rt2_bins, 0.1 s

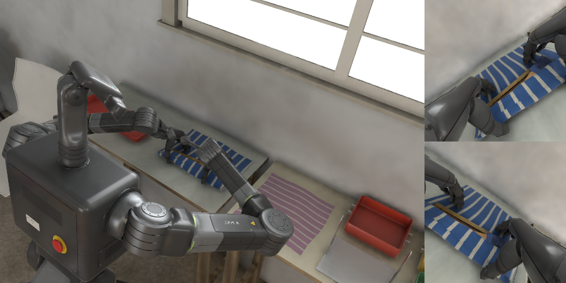R 519 -90 798, 0 15 -99, 100 9 1, 93, tips 15 -7 124, 21 101 125, 4 101 125, -12 101 122, -27 98 106. L 514 60 798, 0 -16 -99, -99 11 -2, 82, tips 15 1 124, 21 -95 126, 4 -96 125, -13 -96 122, -28 -96 106. Base. Camera -319 -608 1757, 65 41 -64, 58 -81 7

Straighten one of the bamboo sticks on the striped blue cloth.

0 127 128 128 128 128 128 30 128 134 128 128 124 128 128 123 128 128 124 128 129 121 132 127 128 128 128 128 128 60 128 122 128 128 132 128 128 133 128 128 132 128 128 132 130 128 128 128
